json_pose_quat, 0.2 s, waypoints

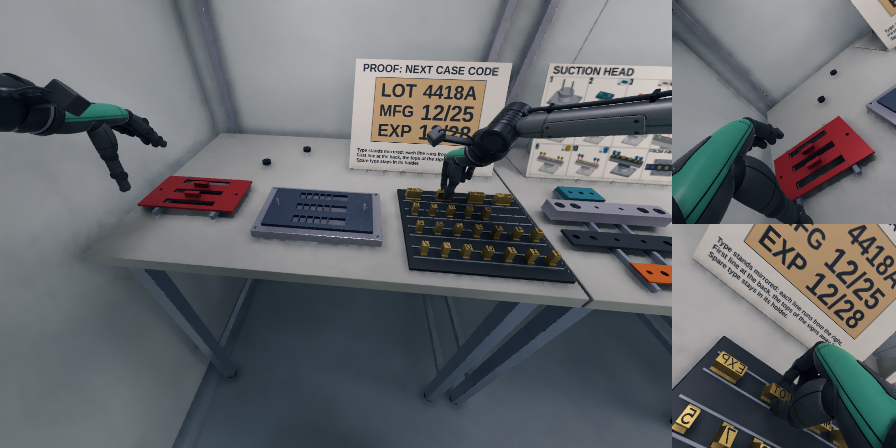R 673 -302 30, 0 0 -100, 99 -15 0, 4, tips 15 33 125, 15 60 126, 6 43 74, -10 40 66, -22 39 60. L 612 332 151, 24 -4 -97, -96 15 -24, 96, tips 15 12 123, 21 -106 124, 4 -106 125, -13 -107 122, -28 -104 102. Base. Camera 181 -4 372, 74 -4 -67, -5 -100 1
{"right": {"position": [0.673, -0.302, 0.030], "rotation": [0.002, 0.759, 0.651, -0.001], "gripper": 0.004, "thumb": [0.015, 0.033, 0.125], "index": [0.015, 0.060, 0.126], "middle": [0.006, 0.043, 0.074], "ring": [-0.010, 0.040, 0.066], "little": [-0.022, 0.039, 0.060]}, "left": {"position": [0.612, 0.332, 0.151], "rotation": [0.078, -0.646, 0.754, -0.092], "gripper": 0.096, "thumb": [0.015, 0.012, 0.123], "index": [0.021, -0.106, 0.124], "middle": [0.004, -0.106, 0.125], "ring": [-0.013, -0.107, 0.122], "little": [-0.028, -0.104, 0.102]}, "base": [0.000, 0.000, 0.000]}

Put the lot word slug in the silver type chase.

{"right": {"position": [0.673, -0.302, 0.029], "gripper": 0.000, "thumb": [0.016, 0.047, 0.121], "index": [0.016, 0.051, 0.123], "middle": [0.006, 0.043, 0.071], "ring": [-0.010, 0.040, 0.063], "little": [-0.021, 0.039, 0.057]}, "left": {"position": [0.612, 0.331, 0.151]}}
